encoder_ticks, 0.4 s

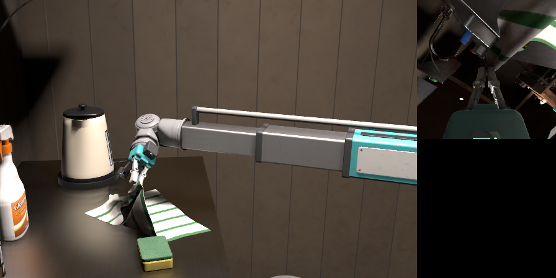R joints 70 185 179 68 -105 39, 484 -688 1046, 76 54 -37, -62 42 -66, 2. Torso joints 618. Camera 1208 135 1486, -73 -61 -30, -64 77 0
2846,185,179,2817,858,2490,2,618

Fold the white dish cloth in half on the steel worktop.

2848,184,178,2817,862,2491,5,618
